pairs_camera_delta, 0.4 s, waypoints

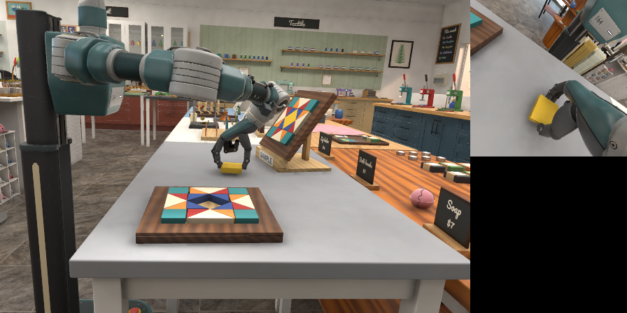R -8 22 968, -5 97 22, -99 -7 9, 54, tips 15 13 124, 23 81 125, 6 82 125, -10 40 63, -21 39 57. Base. Camera 261, 5 -97 -22

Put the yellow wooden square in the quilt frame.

position x=-5 y=-25 z=-72 rotation rx=-0.2 ry=+6.6 rz=+1.4 grip=-15 thumb thumb_x=+1 thumb_y=+17 thumb_z=-2 index index_x=-1 index_y=-11 index_z=-1 middle middle_x=+0 middle_y=-10 middle_z=-1 ring ring_x=+0 ring_y=+1 ring_z=-5 little little_x=+0 little_y=+0 little_z=-2 | base forward=+0 left=-1 turn_left=+0.0
